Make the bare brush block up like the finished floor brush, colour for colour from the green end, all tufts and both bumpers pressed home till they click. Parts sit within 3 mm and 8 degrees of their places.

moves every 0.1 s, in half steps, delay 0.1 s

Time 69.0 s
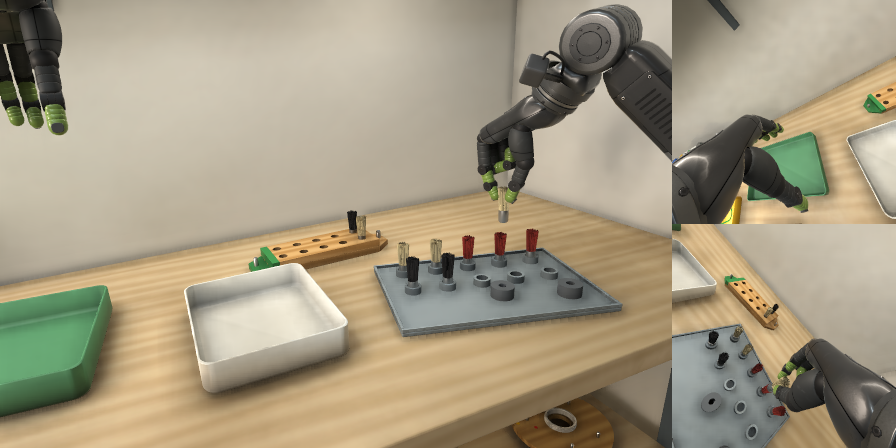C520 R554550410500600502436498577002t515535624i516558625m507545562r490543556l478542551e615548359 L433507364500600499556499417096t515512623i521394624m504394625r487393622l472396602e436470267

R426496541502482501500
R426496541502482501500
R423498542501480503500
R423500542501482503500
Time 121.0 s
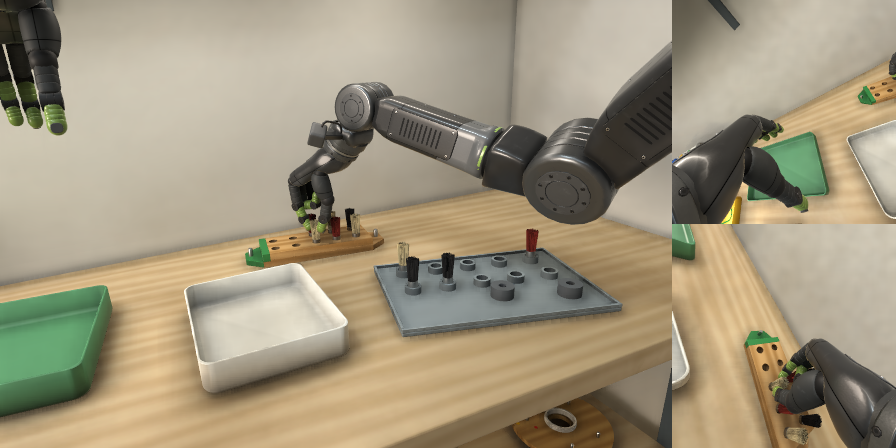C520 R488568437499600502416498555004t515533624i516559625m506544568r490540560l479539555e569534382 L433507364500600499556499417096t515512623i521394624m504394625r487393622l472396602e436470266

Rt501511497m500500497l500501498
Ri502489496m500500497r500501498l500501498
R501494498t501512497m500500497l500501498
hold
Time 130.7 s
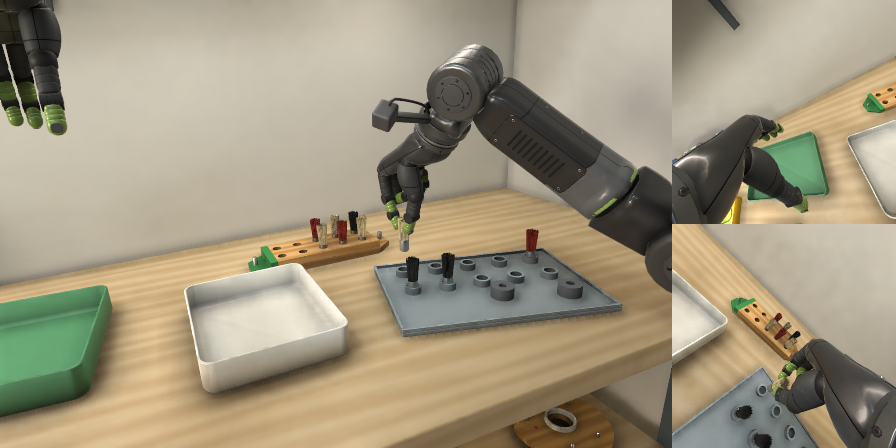C520 R521556408500600503448497585003t515533624i516558625m507545562r490542556l478542551e593549365 L433507364500600499556499417096t515512623i521394624m504394625r487393622l472396602e436470266

R456454526500476500500
R442474536500474500500
R431488543500474500500
R429496544500472500500
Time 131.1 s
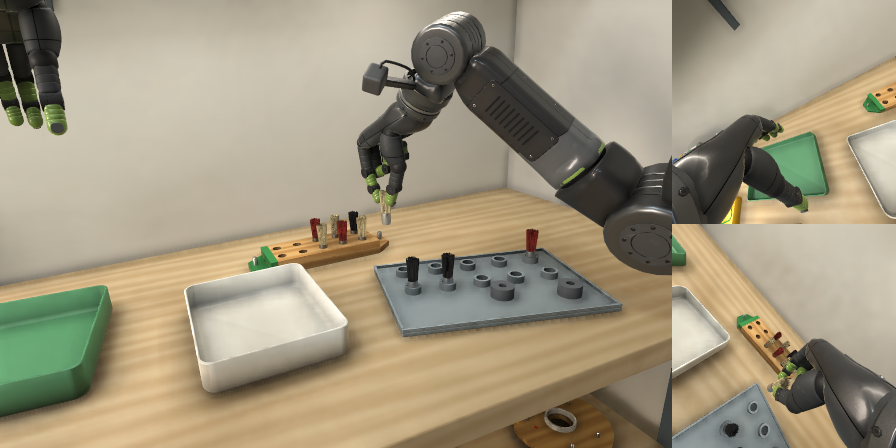C520 R512549414500600503435498576003t515533624i516558625m507545562r490542556l478542551e584544374 L433507364500600499556499417096t515512623i521394624m504394625r487393622l472396602e436470266

R428496546499472502500
R428498548499472502500
R428498546499472502500
R429500544501472503500
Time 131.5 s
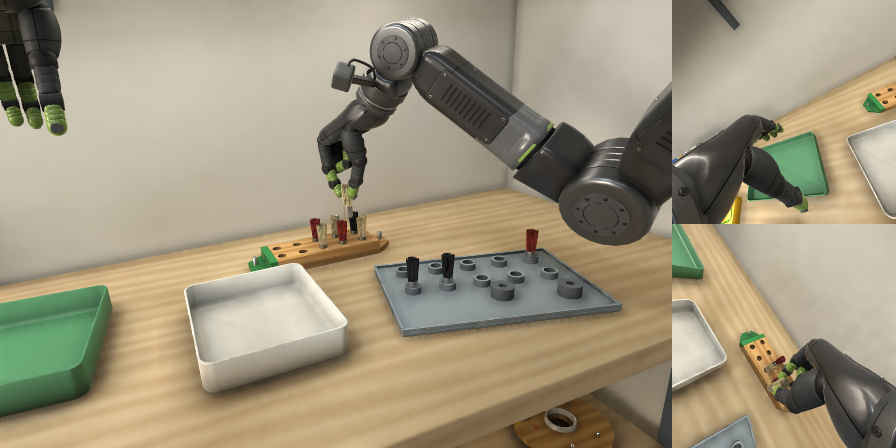C520 R498549423500600502422499563003t515533624i516558625m507545562r490542556l478542551e575537381 L433507364500600499556499417096t515512623i521394624m504394625r487393622l472396602e436470266

R431500543501474503500
R436502542501474503500
R443510538501478503500
R455526529502484501500
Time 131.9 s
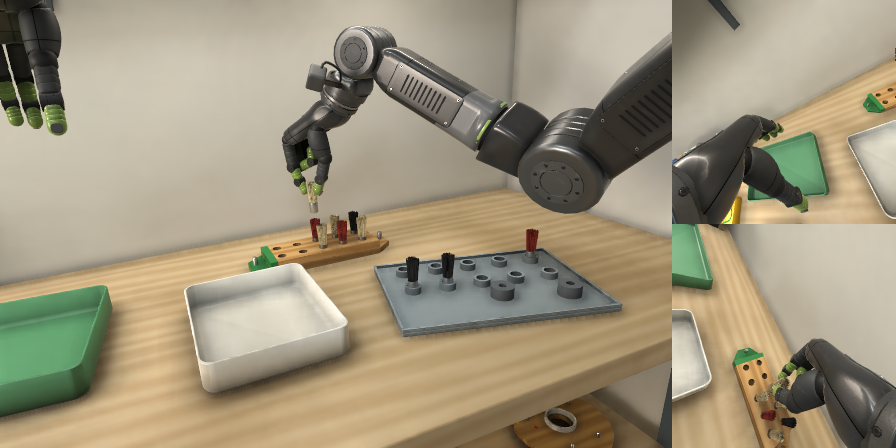C520 R485549432499600502412498547003t515534624i516558625m507545562r490542556l478542551e565528386 L433507364500600499556499417096t515512623i521394624m504394625r487393622l472396602e436470266

R469540517502492501500
R484546510
R495544503
R502536501
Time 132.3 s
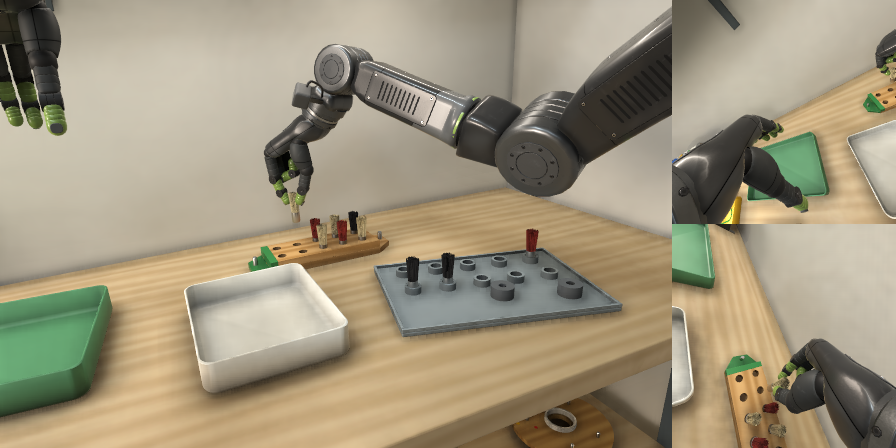C520 R480557436499600502410498543003t515534624i516558625m507545562r490542556l478542551e562527385 L433507364500600499556499417096t515512623i521394624m504394625r487393622l472396602e436470266

R503528499
R503518499
R501508498
hold
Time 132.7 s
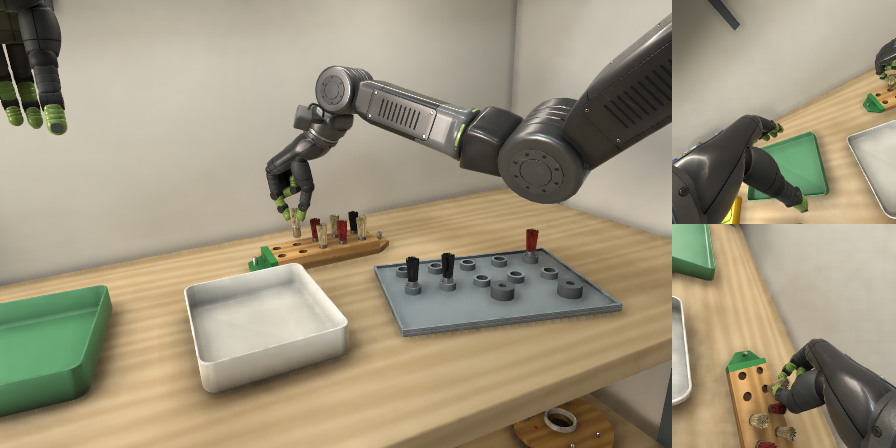C520 R480562436498600502410498543003t515534624i516558625m507545562r490542556l478542551e562528384 L433507364500600499556499417096t515512623i521394624m504394625r487393622l472396602e436470266

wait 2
R501498498
R501502496
R499504496
R499506496t503520493r500501500
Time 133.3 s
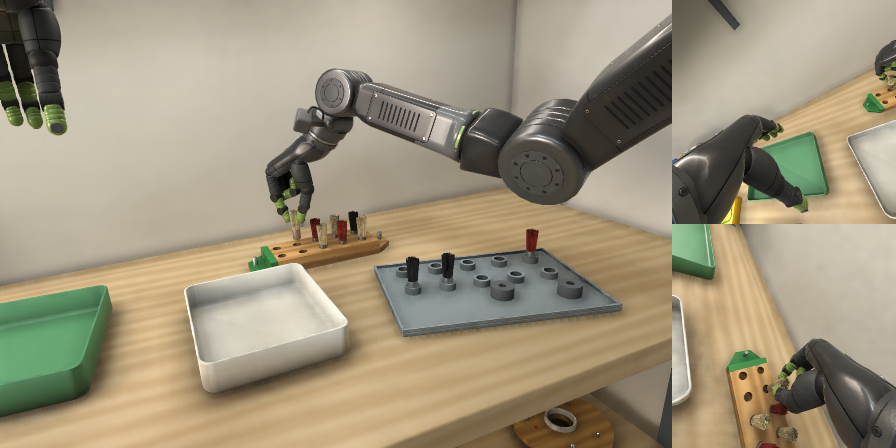C520 R480563436498600502410498543003t515534624i516558625m507545562r490542556l478542551e562529384 L433507364500600499556499417096t515512623i521394624m504394625r487393622l472396602e436470266

R499508497
R501510496
R501508496
R501506498
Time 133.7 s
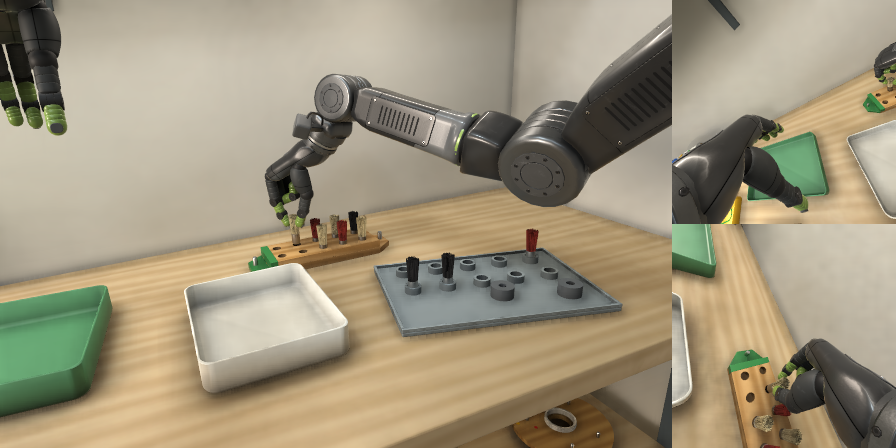C520 R479565435498600502410498543003t515534624i516558625m507545562r490543556l478542551e562529383 L433507364500600499556499417096t515512623i521394624m504394625r487393622l472396602e436470266

R500506500
R501506498
R501506498
R503506499
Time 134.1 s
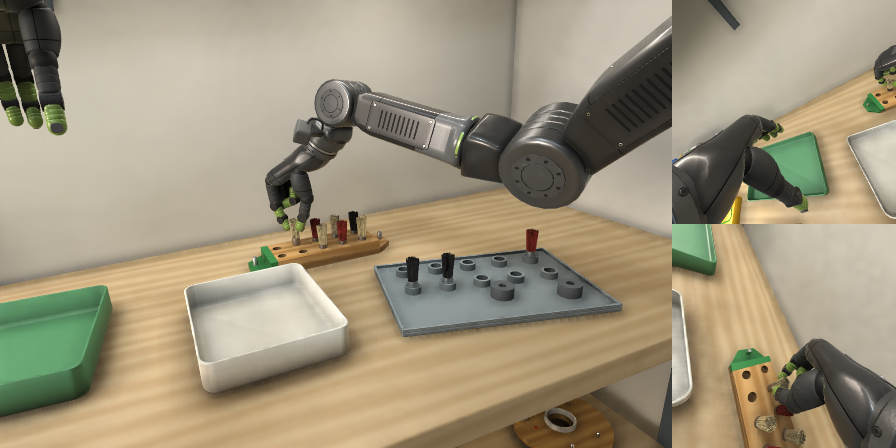C520 R479567435498600502410498543003t515534624i516558625m507545562r490543556l478542550e562529383 L433507364500600499556499417096t515512623i521394624m504394625r487393622l472396602e436470266

R503506499
R501506498
R501506498
hold
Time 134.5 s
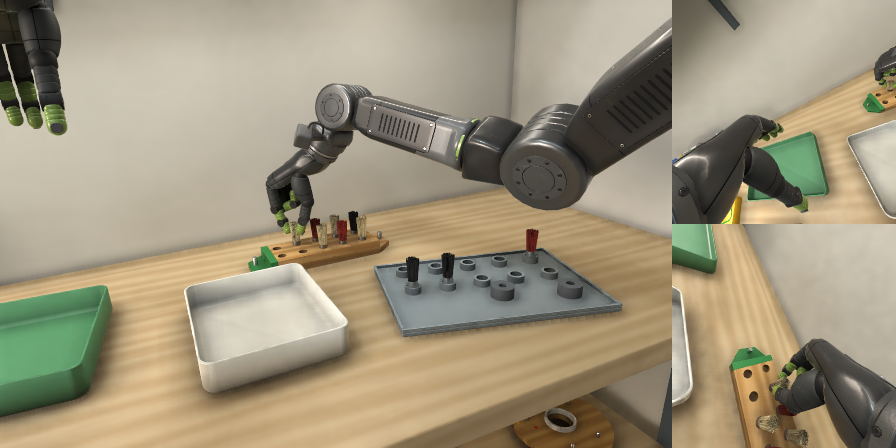C520 R479568435498600502410497543003t515533624i516557625m507545562r490543556l478542550e562530383 L433507364500600499556499417096t515512623i521394624m504394625r487393622l472396602e436470266

hold
hold
R501500498
R501496498
R500496500
